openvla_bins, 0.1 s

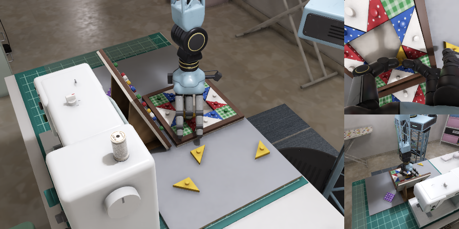R 53 -7 1181, 2 78 63, 1 63 -78, 6, tips 0 -18 158, 30 108 170, 0 11 160, -30 109 169. Camera 863, -2 -72 -69

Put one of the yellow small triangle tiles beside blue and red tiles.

128 129 129 128 128 128 0 128 128 128 128 128 128 128 128 128 128 128 128
